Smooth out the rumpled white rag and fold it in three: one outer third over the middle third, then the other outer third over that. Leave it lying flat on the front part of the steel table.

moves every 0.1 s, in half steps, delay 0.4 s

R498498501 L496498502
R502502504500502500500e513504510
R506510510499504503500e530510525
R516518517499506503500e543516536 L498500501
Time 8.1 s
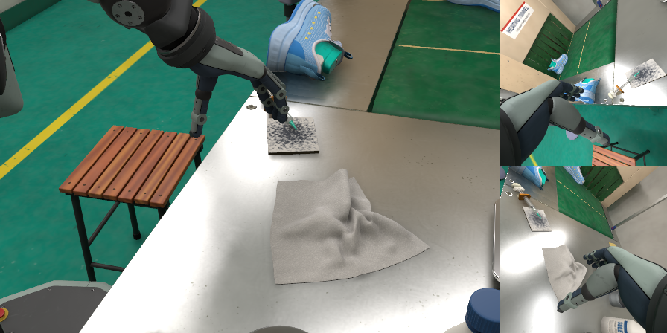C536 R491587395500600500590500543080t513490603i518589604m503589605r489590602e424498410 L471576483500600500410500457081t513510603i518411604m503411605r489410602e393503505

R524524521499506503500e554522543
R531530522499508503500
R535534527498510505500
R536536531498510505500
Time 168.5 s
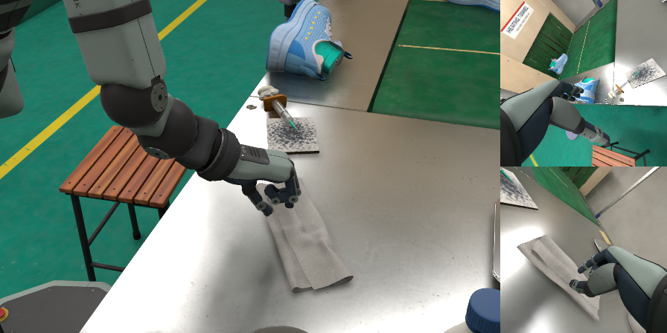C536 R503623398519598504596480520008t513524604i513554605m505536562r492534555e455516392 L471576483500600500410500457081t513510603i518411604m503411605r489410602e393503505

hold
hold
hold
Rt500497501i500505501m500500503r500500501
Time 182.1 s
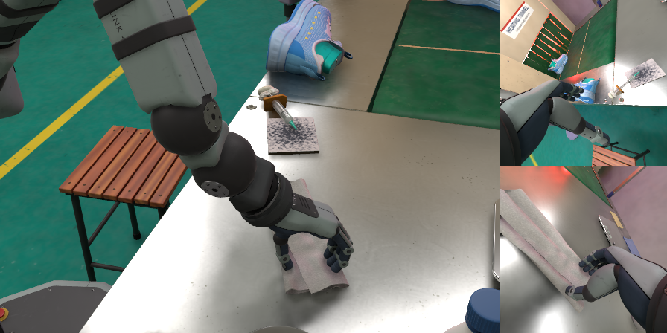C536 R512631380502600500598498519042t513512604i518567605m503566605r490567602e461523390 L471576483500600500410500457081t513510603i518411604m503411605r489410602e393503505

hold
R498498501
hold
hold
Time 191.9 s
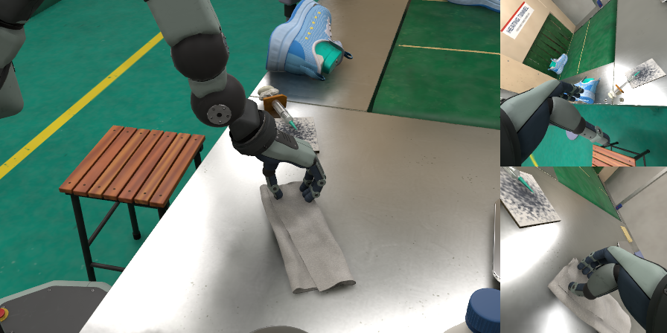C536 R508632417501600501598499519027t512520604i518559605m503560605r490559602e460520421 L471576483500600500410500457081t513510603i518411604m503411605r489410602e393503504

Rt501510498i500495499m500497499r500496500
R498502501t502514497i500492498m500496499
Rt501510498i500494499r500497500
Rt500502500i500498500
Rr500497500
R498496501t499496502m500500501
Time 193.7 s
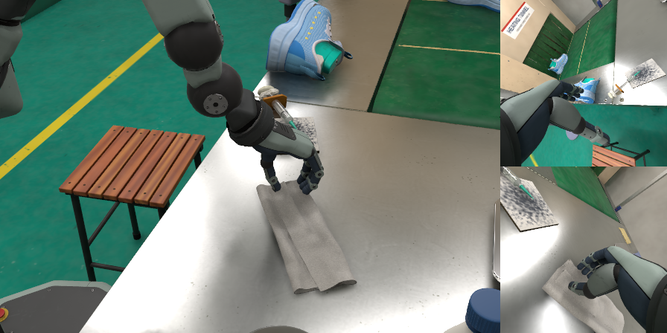C536 R508628417501600500598499520026t513520605i518559605m503559605r490559602e457517421 L471576483500600500410500457081t513510603i518411604m503411605r489410602e393503505

R493502509499502503500t501510498i500496499m500498500
R493502509t500501500i500499500m500499500r500499500
R493500509i500499500m500498500r500499500
R492500507t501510497i500494499m500497499
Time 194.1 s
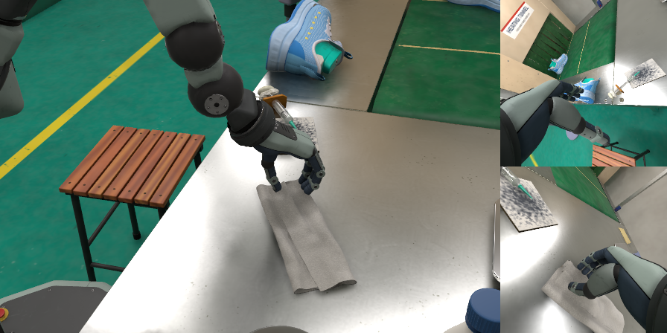C536 R508628417501600500598499520026t513520605i518559605m503559605r490559602e457517421 L471576483500600500410500457081t513510603i518411604m503411605r489410602e393503505

R495504504t500499500i500500501m500499500
R496506502t500501500i499500500
R498504501t500509497i499495498m500497499
Rt499497501i500499500m500500501
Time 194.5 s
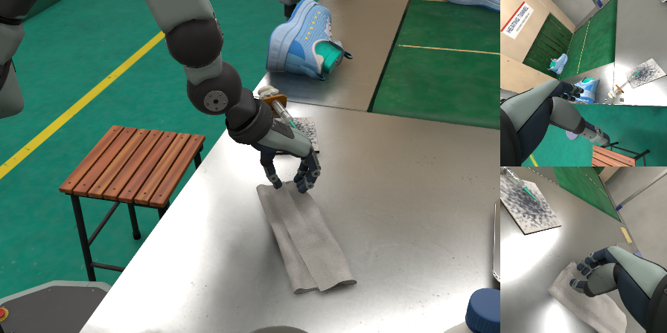C536 R507628419500600500598500519020t513525604i518557605m503557605r490556602e457517423 L471576483500600500410500457081t513510603i518411604m503411605r489410602e393503505

Rt500501500i500499500m500499500
Rt499492502i501503501m500500501
Rt500495501
R498500501
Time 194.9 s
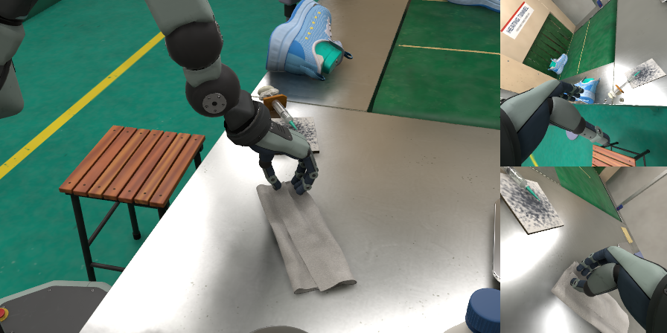C536 R506630419500600500598500519014t513528603i517554605m503556605r490555602e457518424 L471576483500600500410500457081t513510603i518411604m503411605r489410602e393503504

R498504501
R498506501
R498504501
R496504500
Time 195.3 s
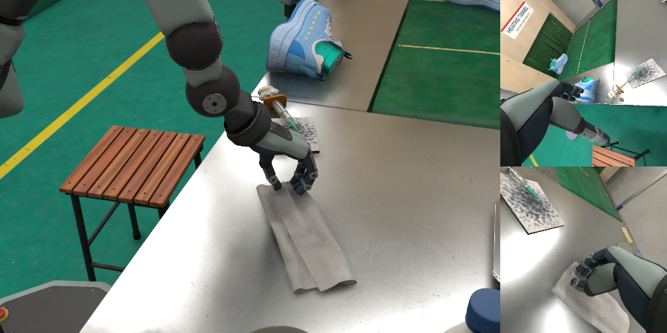C536 R506630419500600500598500519016t512526604i518554605m503555605r490555602e457518424 L471576483500600500410500457081t513510603i518411604m503411605r489410602e393503504

R496504500
R496506502
R498506501
R498498501i500500501
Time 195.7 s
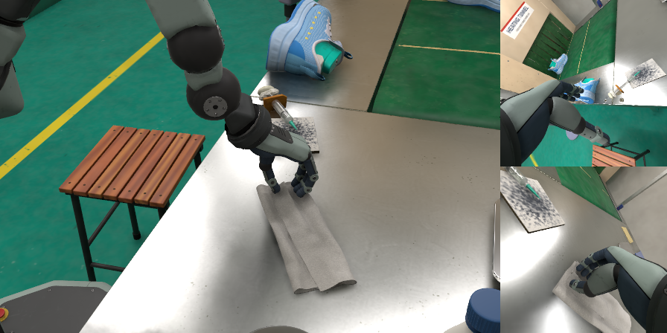C536 R506631419500600500598500519017t513524604i518554605m503555605r490555602e458519424 L471576483500600500410500457081t513510603i518411604m503411605r489410602e393503505

hold
hold
Ri499501500
hold
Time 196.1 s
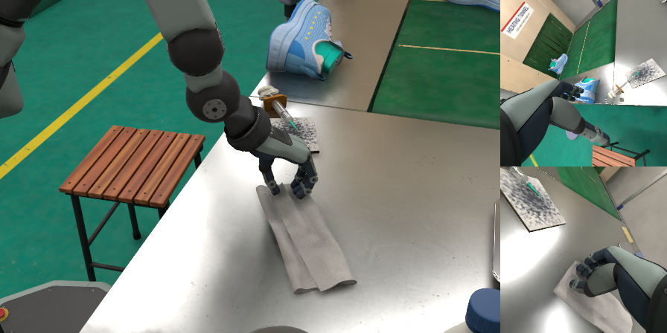C536 R506632419500600500598500519017t513524604i518554605m503554605r490555602e459520424 L471576483500600500410500457081t513510603i518411604m503411605r489410602e393503505

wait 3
R496502502i500501501
hold
Ri501502501
Ri501502500
hold
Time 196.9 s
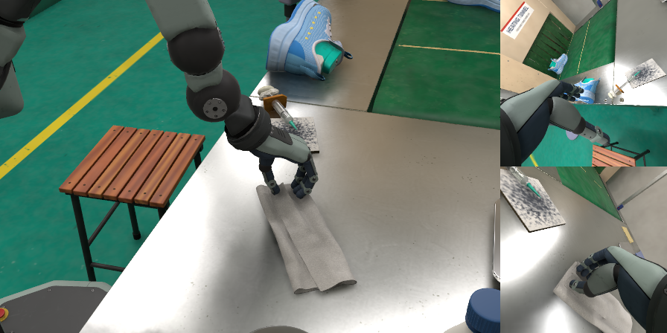C536 R506631419500600500598500519018t513524604i517554605m503554605r490555602e459519424 L471576483500600500410500457081t513510603i518411604m503411605r489410602e393503504

hold
R496502500t500497500i500505500m500504500r500503500
Rt500492500i500510500m500508500r500506500
R493502499t500490500i500511500m500510500r500507500
R491502499t500491500i500510500m500508500
R491500499t500494500m500506500r500502500
R494502500t500499500
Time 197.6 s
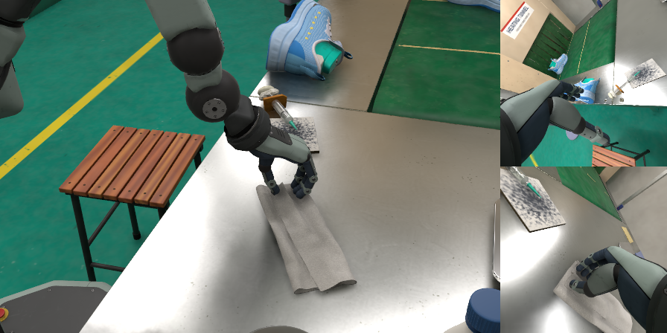C536 R506632419500600500598500519018t513524604i518555605m503555605r490556602e459519424 L471576483500600500410500457081t513510603i518411604m503411605r489410602e393503504

R496502500t500505500i500503500r500499500
Rt501516498i500494500m500496500r500497500
Rt502527493i500486498m500492499
Rt503531488i499481496m500489498
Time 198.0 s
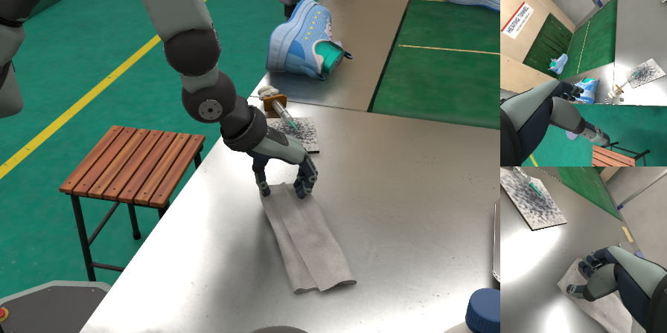C536 R505632419500600500598500519038t512514604i518565605m503564605r490562602e459519423 L471576483500600500410500457081t513510603i518411604m503411605r489410602e393503504

Rt502520492i500486497m500491498r500497500
R496500502t500502500i500496500m500495500r500495500
Rt499495504i500499501m500499501r500495500
Rt499493504i500500501r500495500
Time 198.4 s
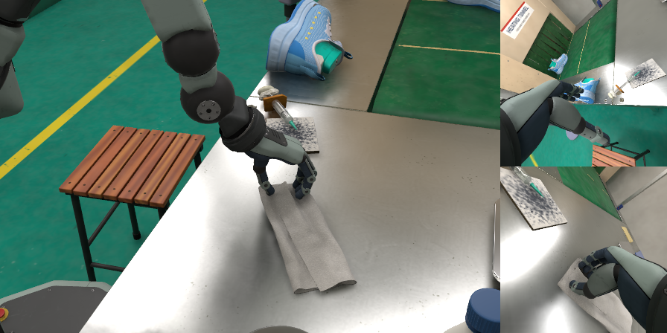C536 R505632419500600500598500519021t513527603i518561605m503562605r490560602e459519423 L471576483500600500410500457081t513510603i518411604m503411605r489410602e393503504

Rt499493504m500500501r500496500
Rt500495502i500501501r500496500
Rt500496502i500502501
Rt500497501r500498500
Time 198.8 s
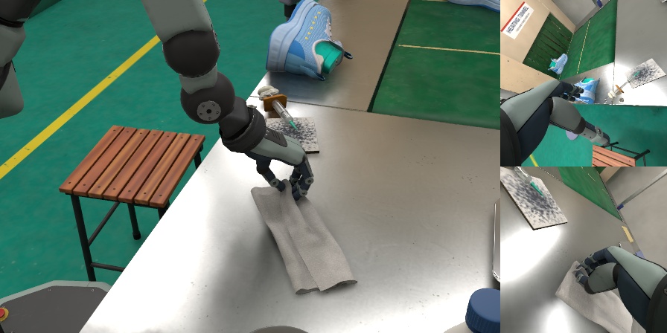C536 R505632419500600500598500519001t514539599i517552604m503554604r490556602e459519423 L471576483500600500410500457081t513510603i518411604m503411605r489410602e393503504

Rt500497501
Rr500499500
hold
Rt500498500
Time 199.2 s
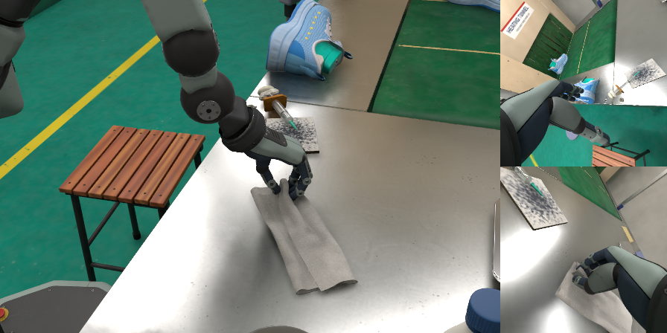C536 R505632419500600500598500519008t513532603i517552604m503554605r490551602e459519423 L471576483500600500410500457081t513510603i518411604m503411605r489410602e393503504

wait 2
Ri500503501
R498498501
R498496501
R498494501
R498490501
R498488501
R500486500
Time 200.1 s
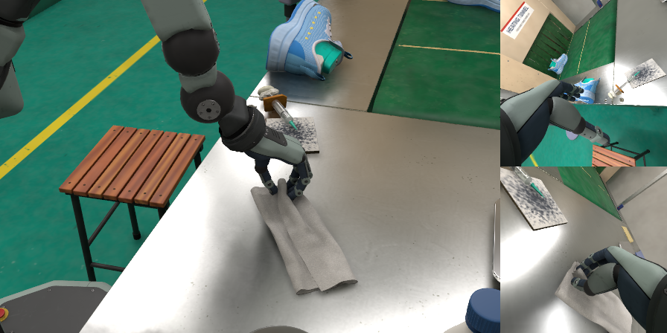C536 R505632419500600500598500519012t513528604i517553605m503554605r490550602e458519423 L471576483500600500410500457081t513510603i518411604m503411605r489410602e393503504

R500488500
R503490501
R503492503
R501494502t500493500i500502500m500503500r500508500
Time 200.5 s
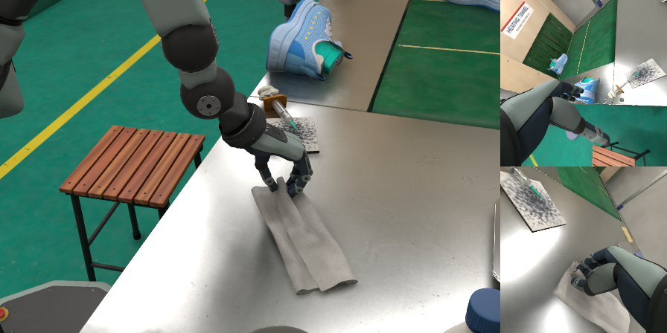C536 R505630419500600500598500519013t513528604i517555605m503554605r490550602e457518423 L471576483500600500410500457081t513510603i518411604m503411605r489410602e393503504

Rt500489500i500506500m500507500r500507500
Rt500490500i500506500r500511500
Rr500506500
Rt500502500i500498500m500498500r500497500
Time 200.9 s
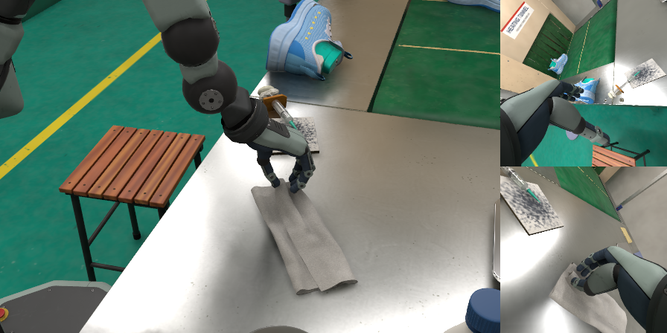C536 R506628419500600500598500519013t513528604i517555605m503554605r490550602e456517423 L471576483500600500410500457081t513510603i518411604m503411605r489410602e393503504

R499496498t500505500i500493500m500494500r500495500
Rt500508500i500490500m500490500r500495500
R500494496t500504500i500495500m500496500r500495500
R500494494t500502501i500495500m500496500
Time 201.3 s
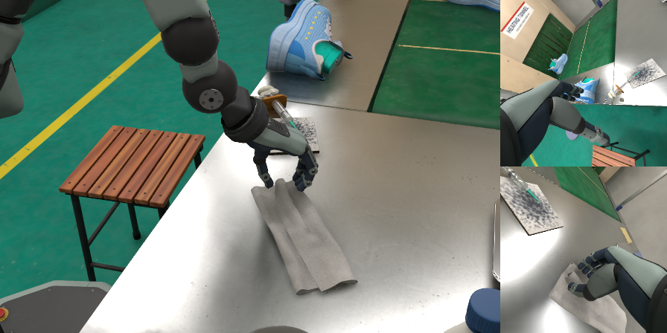C536 R505628419500600500598500519030t513518604i517561605m503561605r490560602e456517423 L471576483500600500410500457081t513510603i518411604m503411605r489410602e393503505

R501494493t500502501m500497500
R501496493r500498500
R502498495t500501500m500499500
R503500497t500503499i500498499m500499500
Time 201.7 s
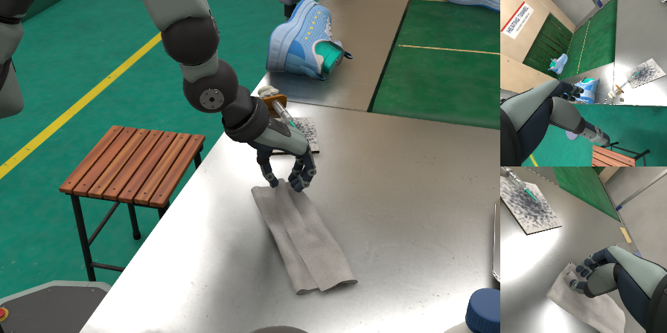C536 R506627418500600500598500519015t513525604i517552605m503553605r490553602e456516423 L471576483500600500410500457081t513510603i518411604m503411605r489410602e393503505

R501502497i500499500m500501500
R501502497t500502500i500501500m500500501
R499500498
Ri500501500
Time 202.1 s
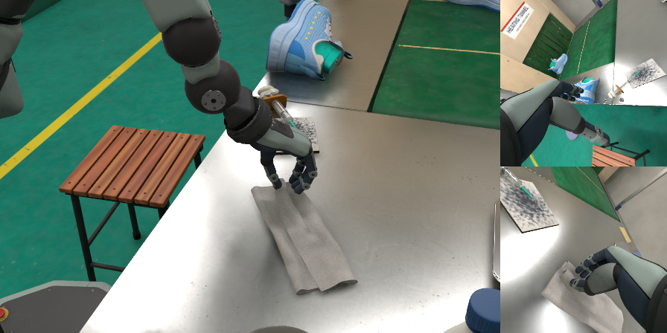C536 R507627417500600500598500519011t513526605i517550605m503550605r490551602e456516421 L471576483500600500410500457081t513510603i518411604m503411605r489410602e393503505

Rm500500499
Rm500500499
hold
R498502501
R500506500
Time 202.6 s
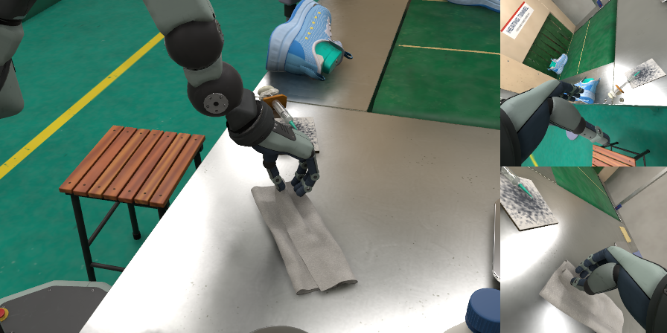C536 R507628416500600500598500519009t513528604i517550605m503551606r490550602e457517421 L471576483500600500410500457081t513510603i518411604m503411605r489410602e393503505

R500508500
R498508501
hold
R498500501
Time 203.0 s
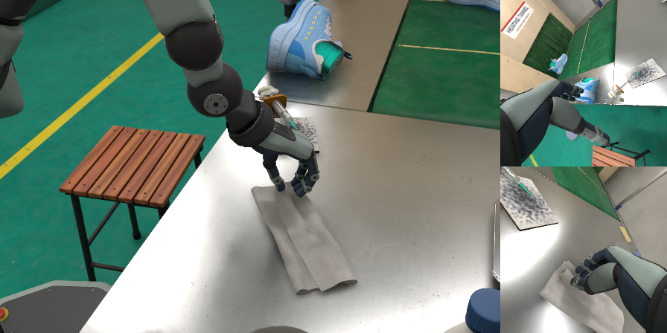C536 R507628416500600500598500519009t513528605i517550605m503551605r490550602e457517421 L471576483500600500410500457081t513510603i518411604m503411605r489410602e393503505

hold
hold
R498500501
R498502501
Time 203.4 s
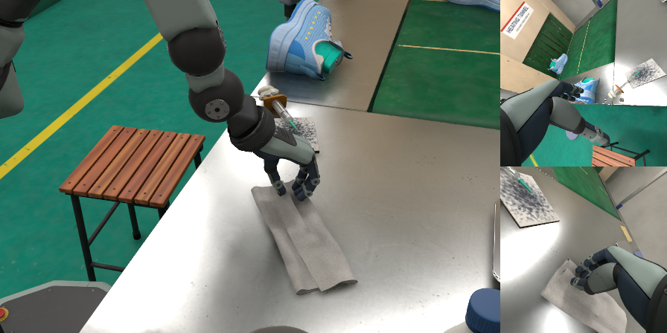C536 R508630416500600500598500519009t513528605i517550605m503551605r490550602e458518421 L471576483500600500410500457081t513510603i518411604m503411605r489410602e393503505

R496504502
R496506502
R496506502
R498506501
R498506501
R498498501
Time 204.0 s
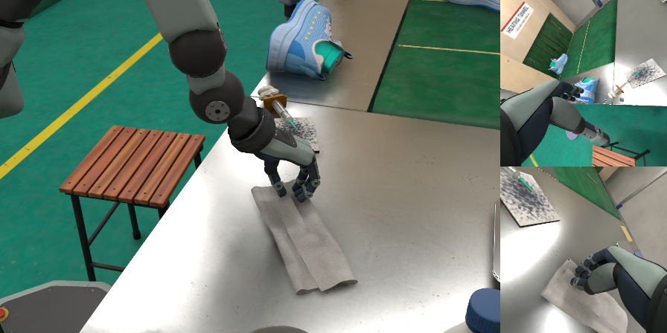C536 R508631416500600500598500519009t513528605i517550605m503551605r490550602e459519420 L471576483500600500410500457081t513510603i518411604m503411605r489410602e393503505

Rt499500500
hold
hold
hold
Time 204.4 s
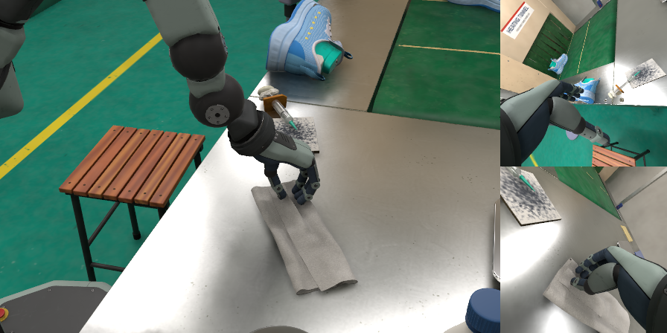C536 R508632416500600500598500519009t513528604i517550605m503550605r490550602e460520421 L471576483500600500410500457081t513510603i518411604m503411605r489410602e393503505

hold
hold
Ri501501501
R496500502
